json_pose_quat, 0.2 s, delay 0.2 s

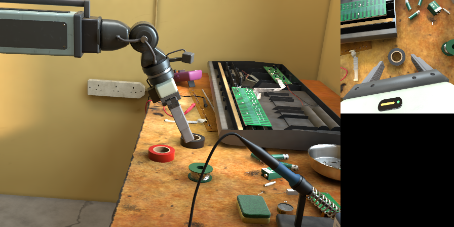R 570 -396 800, 36 -27 -89, -60 -80 0, 90. Camera -146 -1089 1161, 66 69 -31, 74 -67 6
{"arm": {"position": [0.570, -0.396, 0.800], "rotation": [0.072, 0.922, -0.310, 0.219], "gripper": 0.090}}

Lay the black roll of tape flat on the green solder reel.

{"arm": {"position": [0.581, -0.405, 0.785], "rotation": [0.045, 0.936, -0.316, 0.149], "gripper": 0.050}}
